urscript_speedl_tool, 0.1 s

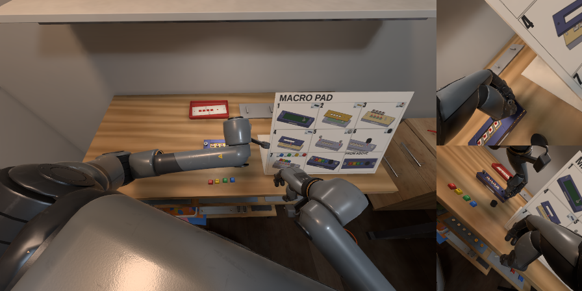R 213 543 188, 1 100 -5, -16 5 99, 31, tips 17 23 123, 26 71 125, 6 71 125, -13 40 67. L 96 553 387, 0 100 0, -27 0 -96, 8, tips 17 -34 123, 25 -59 125, 6 -59 124, -13 -40 66. Head 22 56. Camera 596, 0 83 56, 100 0 0

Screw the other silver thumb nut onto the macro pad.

speedl(in_tool([0.000, 0.000, 0.000, 0.00, 0.00, 0.00]), a=5) # right
rq_move(172) # right
set_thumb([0.000, 0.000, 0.000]) # right
set_index([0.000, 0.000, 0.000]) # right
set_middle([0.000, 0.000, 0.000]) # right
set_ring([0.000, 0.000, 0.000]) # right
speedl(in_tool([0.000, 0.000, 0.000, 0.00, 0.00, 0.00]), a=5) # left
rq_move(255) # left
set_thumb([0.000, 0.000, 0.000]) # left
set_index([0.000, 0.012, -0.003]) # left
set_middle([0.000, 0.000, 0.000]) # left
set_ring([0.000, -0.001, -0.017]) # left
set_head([0.00, 0.00])
